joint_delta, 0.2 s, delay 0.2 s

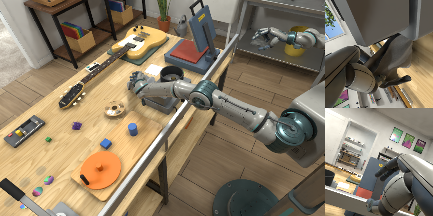R joints 78 97 107 132 76 14 -152, 521 -192 1155, 50 53 -69, 72 19 67, 50, tips 15 15 122, 24 80 123, 7 80 123, -9 31 78, -18 32 70. L joints 104 23 -5 41 -102 42 -18, 811 424 981, 83 38 -41, -37 92 11, 0, tips 19 -50 120, 23 -63 123, 4 -46 123, -13 -50 120, -28 -65 107. Torso joints 831. Camera -66 728 1782, 58 -32 -75, -53 -85 -4

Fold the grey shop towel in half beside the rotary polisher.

R500500500500499500501499t500500500i500500500m500500500r500500499l500500500 L562486557566594439412500t503470478i498521493m502511494r500500500l500499500
